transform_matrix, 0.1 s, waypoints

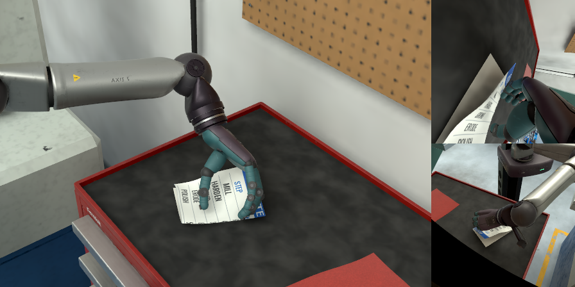R 420 -305 23, -70 15 -70, -1 -98 -20, 52, tips 15 13 125, 21 81 125, 4 80 125, -13 81 122, -28 83 109. Camera -317 -375 720, 79 9 -60, 12 -99 1
matrix: 0.715 -0.015 -0.699 0.420 0.127 -0.980 0.151 -0.305 -0.688 -0.197 -0.699 0.023; gripper: 0.052; thumb: 0.015 0.013 0.125; index: 0.021 0.081 0.125; middle: 0.004 0.080 0.125; ring: -0.013 0.081 0.122; little: -0.028 0.083 0.109

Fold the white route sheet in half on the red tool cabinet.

matrix: 0.718 -0.022 -0.696 0.419 0.118 -0.981 0.153 -0.301 -0.686 -0.192 -0.701 0.017; gripper: 0.064; thumb: 0.015 0.010 0.125; index: 0.024 0.096 0.125; middle: 0.004 0.083 0.125; ring: -0.013 0.084 0.121; little: -0.028 0.086 0.109
